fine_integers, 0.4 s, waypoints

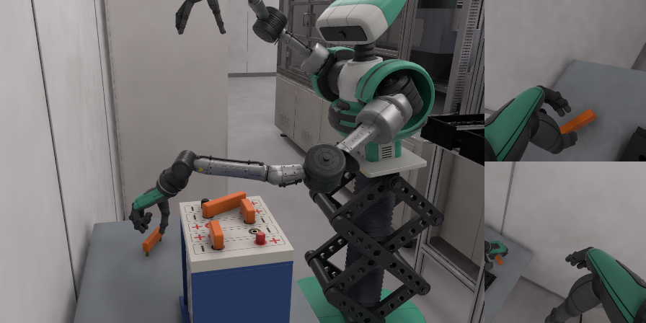R 543 -18 553, 0 0 -100, 100 0 0, 96, tips 15 -12 123, 21 106 124, 4 106 125, -13 107 122, -28 104 102. L 699 215 63, 0 0 -100, -92 39 0, 35, tips 15 -22 125, 24 -72 125, 6 -72 125, -10 -41 66, -21 -39 60. Base. Camera 622 1217 607, -15 -93 -34, -99 15 1
54347,-1805,55293,-22204,-22220,39,9600,1497,-1196,12309,2111,10563,12424,395,10625,12532,-1254,10667,12163,-2813,10436,10223,69888,21489,6256,17293,-26156,10,3497,1484,-2176,12456,2407,-7157,12546,649,-7188,12529,-991,-4068,6649,-2107,-3868,5988,0,0,0

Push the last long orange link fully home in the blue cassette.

54360,-1784,55289,-22205,-22219,41,9600,1493,-1192,12310,2112,10562,12425,393,10624,12532,-1256,10666,12164,-2814,10435,10224,69835,21510,4131,17293,-26163,8,3552,1497,-2129,12455,2413,-7177,12544,646,-7219,12527,-996,-4069,6587,-2083,-3860,5994,0,-10,0
